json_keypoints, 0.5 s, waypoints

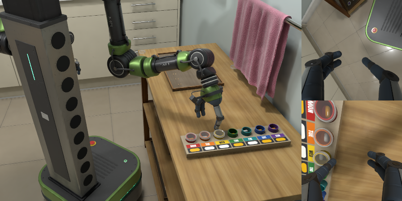R 98 -637 804, 0 0 -100, 44 90 0, 76, tips 0 -47 145, 12 46 147, -12 46 147. L 188 236 687, 34 5 -94, -93 -14 -34, 49, tips 0 34 146, 12 -33 147, -12 -33 147. Base. Camera -733 -982 1482, 67 49 -55, 58 -81 -3
{"right": {"points": [97.8, -637.0, 923.9, 76.7, -679.6, 803.8, 119.1, -593.9, 804.0], "thumb": [0.0, -46.7, 145.2], "index": [11.5, 45.9, 146.5], "middle": [-11.5, 46.1, 146.7]}, "left": {"points": [147.7, 230.0, 800.2, 156.2, 231.5, 675.6, 220.5, 240.9, 699.3], "thumb": [0.0, 33.8, 145.7], "index": [11.5, -32.5, 146.8], "middle": [-11.5, -32.5, 146.8]}, "base": [0.0, 0.0, 0.000]}

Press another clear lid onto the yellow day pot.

{"right": {"points": [95.8, -638.8, 928.9, 74.8, -681.4, 808.7, 117.1, -595.8, 809.0], "thumb": [0.0, -47.3, 144.8], "index": [11.5, 45.8, 146.1], "middle": [-11.5, 46.1, 146.3]}, "left": {"points": [147.7, 230.3, 800.1, 156.1, 231.6, 675.5, 220.7, 241.1, 699.3], "thumb": [0.0, 34.0, 145.7], "index": [11.5, -32.5, 147.0], "middle": [-11.5, -32.5, 147.0]}}
